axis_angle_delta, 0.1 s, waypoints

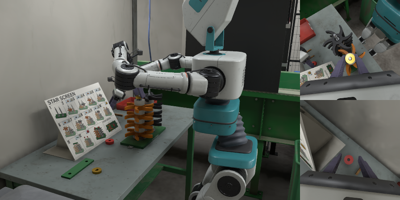R 713 -143 63, 43 25 -87, 50 -87 0, 68. L 423 29 251, -21 -37 -91, -87 50 0, 39. Base. Camera -137 1348 630, 34 -90 -27, -93 -36 1

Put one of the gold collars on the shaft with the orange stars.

right position: 0.0 0.1 -0.1
left position: 0.0 0.0 -0.7; gripper: 0.1
base: 0.1 0.0 0.0
